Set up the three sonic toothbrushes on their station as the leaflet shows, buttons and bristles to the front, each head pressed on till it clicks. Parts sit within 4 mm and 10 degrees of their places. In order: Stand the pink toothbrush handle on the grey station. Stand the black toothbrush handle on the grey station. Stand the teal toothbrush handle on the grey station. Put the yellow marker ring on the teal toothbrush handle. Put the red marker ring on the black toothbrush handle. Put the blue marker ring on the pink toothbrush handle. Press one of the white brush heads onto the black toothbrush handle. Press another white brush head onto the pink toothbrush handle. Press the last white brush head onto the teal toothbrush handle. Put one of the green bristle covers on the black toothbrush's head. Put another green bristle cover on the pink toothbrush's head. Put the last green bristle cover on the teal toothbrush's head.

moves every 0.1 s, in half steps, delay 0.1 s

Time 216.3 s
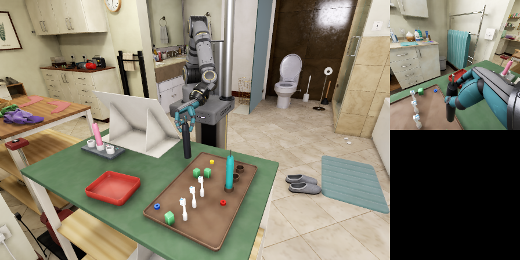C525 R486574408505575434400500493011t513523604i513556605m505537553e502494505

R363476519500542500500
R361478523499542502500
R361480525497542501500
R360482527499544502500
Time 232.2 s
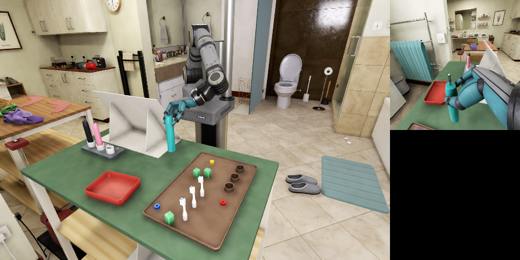C525 R472567410455565439419500559010t513523604i514555605m506538553e503502493

R377496559500552500500e473504490
R376500561500552500500e473508488
R378504562500552500500
R378506562500552500500
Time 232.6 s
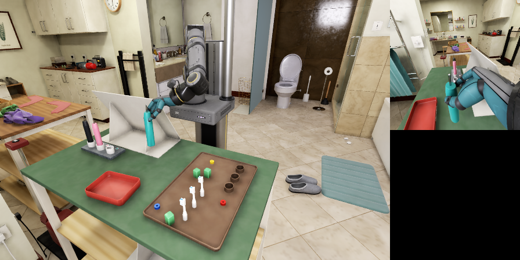C525 R452567420440565454440501580010t513523604i514555605m506538553e498503492

R378510562500552500500
R378512562500552500500
R379516564500552500500
R378520566500552500500t503515495i502483494
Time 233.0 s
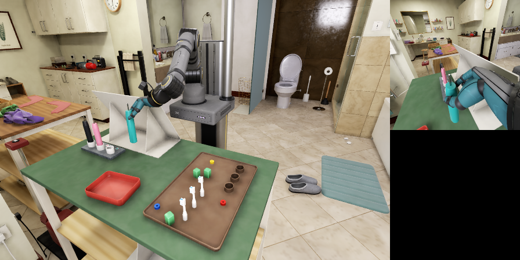C525 R432569431429565474466501594010t513523604i514555605m506538553e492506489

R378526566500550500500
R377532568500544500500
R380540567500536500500
R395546564500526500500
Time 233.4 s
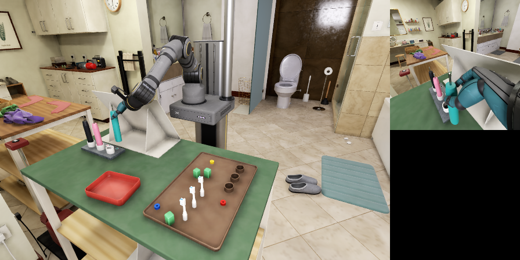C525 R412573443425565494493501600010t514523604i513555605m506538553e482513485

R413550556500518500500e457536491
R440546540
R461538527
R481526515
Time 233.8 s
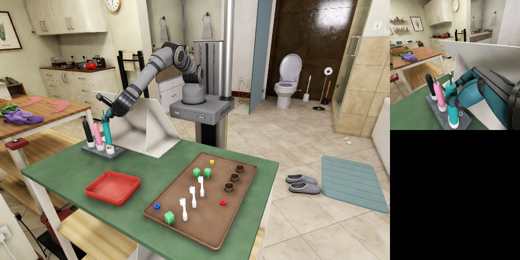C525 R398581451425566502504500600010t514523604i513555605m506538553e473519483

R491516509
R496508503500500500500
hold
hold
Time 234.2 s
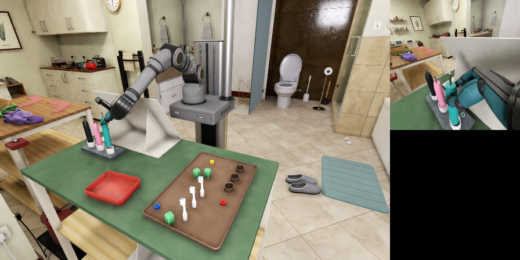C525 R396584453424565503504500600010t514523604i513555605m506538553e472520482

hold
hold
hold
hold
R502498501
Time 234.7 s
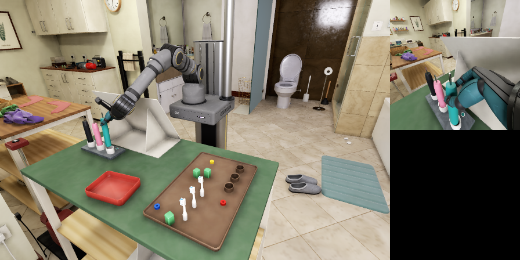C525 R396585453424565503504500600010t514523604i513555605m506538553e472521482

hold
hold
hold
hold
R498502504500502500500
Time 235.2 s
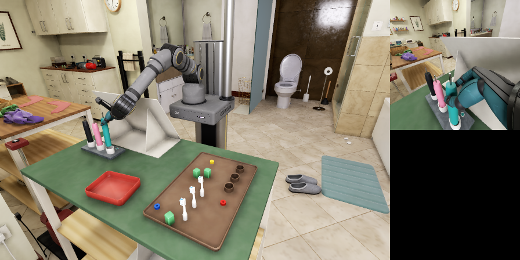C525 R397584453424565503504500600010t514523604i513555605m506538553e472520482

R499502506500504500500
R500504509500506500500
R500504509500506500500
R499508506
